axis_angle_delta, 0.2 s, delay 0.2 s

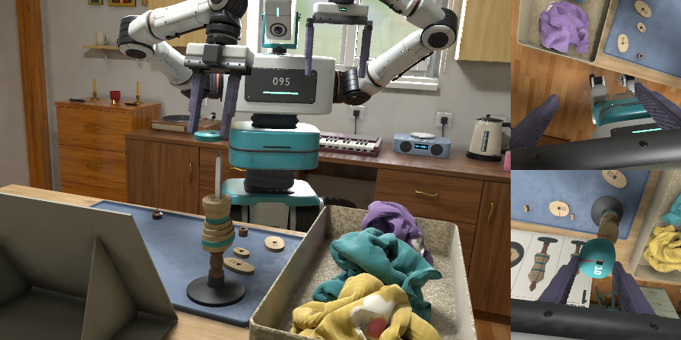R 579 -194 347, 28 -13 -95, 41 91 0, 57. L 281 121 454, 0 0 -100, 0 -100 0, 128. Base. Camera 1514 -179 514, -96 8 -25, 7 100 4

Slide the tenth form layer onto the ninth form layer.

right position: 2.1 1.5 -1.2; rotation: 0.00 -0.22 -0.98 2.0; gripper: 4.9
left position: 0.0 -0.1 0.0
base: 0.0 0.0 0.0
